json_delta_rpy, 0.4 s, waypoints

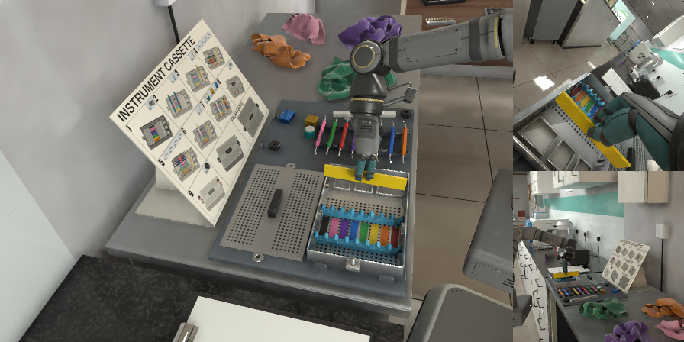R 389 206 84, 0 0 -100, -31 95 0, 0, tips 12 31 104, 18 44 105, 2 43 105. Base. Camera 189 779 642, 48 -57 -67, -82 -56 -11

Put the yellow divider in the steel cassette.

{"arm": {"position": {"x": -2.9, "y": -1.9, "z": -4.8}, "rotation": {"roll": -0.1, "pitch": 0.0, "yaw": 0.8}, "grip": 0.01, "thumb": {"thumb_x": 0.5, "thumb_y": 17.1, "thumb_z": -7.0}, "index": {"index_x": -1.2, "index_y": -10.7, "index_z": -4.8}, "middle": {"middle_x": 1.8, "middle_y": -7.5, "middle_z": -4.4}}, "base": {"forward": 0.1, "left": 0.0, "turn_left": 0.0}}
